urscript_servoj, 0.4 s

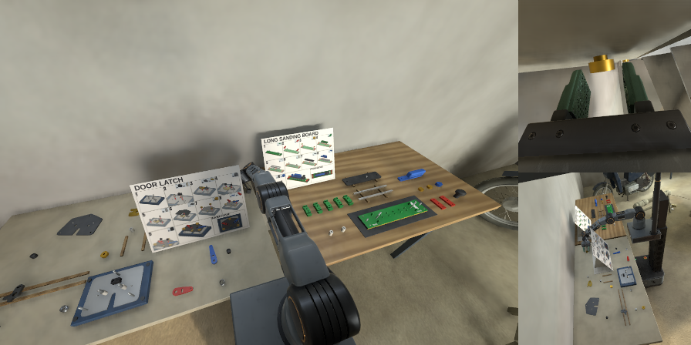R joints -1 83 38 62 68 66, 692 164 892, 7 82 -57, -100 8 0, 42. Torso joints 582. Base. Camera 20 145 1615, 71 -19 -68, -26 -97 0
servoj([-0.0161, 1.4569, 0.6714, 1.0765, 1.1932, 1.1447])
rq_move(142)
set_torso([0.582])
set_base([0.000, 0.000, 0.0000])

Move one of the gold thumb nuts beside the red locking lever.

servoj([-0.0152, 1.4759, 0.6605, 1.0792, 1.1896, 1.1367])
set_base([0.000, 0.000, 0.0001])
